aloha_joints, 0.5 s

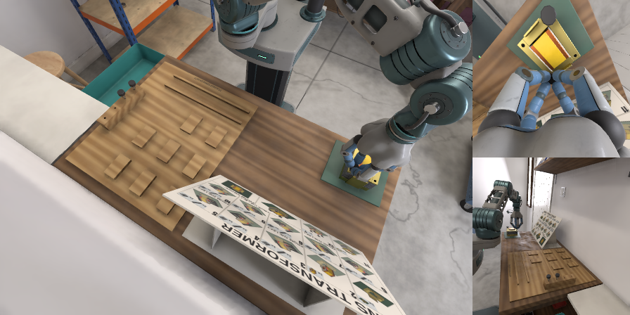R joints -10 -58 47 65 1 68 61, 408 489 100, 0 0 -100, 99 12 0, 12, tips 0 -15 158, 17 0 158, 0 15 158, -15 0 158. Torso joints 591. Base. Camera 758 335 617, -37 -21 -91, -51 86 1
[-0.178, -1.016, 0.822, 1.131, 0.015, 1.189, 1.061, 0.07, 0.000, -0.015, 0.158, 0.017, 0.000, 0.158, 0.000, 0.015, 0.158, -0.015, 0.000, 0.158, 0.591, 0.000, 0.000, 0.000]

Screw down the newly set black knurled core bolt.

[-0.196, -0.992, 0.809, 1.169, 0.005, 1.162, 2.245, 0.05, 0.000, -0.013, 0.157, 0.015, 0.000, 0.157, 0.000, 0.014, 0.158, -0.014, 0.000, 0.157, 0.591, 0.000, 0.000, 0.000]
